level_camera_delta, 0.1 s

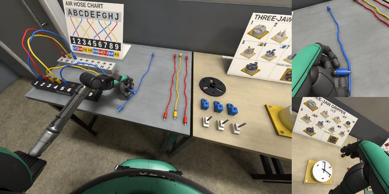R 519 51 127, 0 100 1, 58 -1 82, 96, tips 15 -12 123, 21 106 124, 4 106 125, -13 107 122, -28 104 102. L -79 461 359, 45 89 -11, -23 0 -97, 14, tips 17 -27 106, 17 -67 108, 6 -44 74, -10 -40 65, -22 -39 59. Base. Head 5 48. Camera 473, -1 82 57, 100 1 0

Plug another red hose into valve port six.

R500500500 L500464500500500500501t499500500i500500500m500500500r500500500l500500500 B500500500 E500500
